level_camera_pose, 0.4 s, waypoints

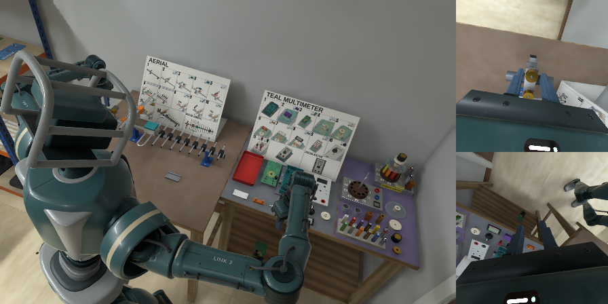R 280 874 561, 0 100 0, -91 0 -41, 32. L -453 925 1144, 0 100 0, 40 0 92, 34. Base. Camera 1056, 8 71 70, 99 -11 0
R570718390500600500409500459032 L387731536500600500540500592034 B500500500

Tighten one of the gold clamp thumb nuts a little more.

L387727536500600500534500594034
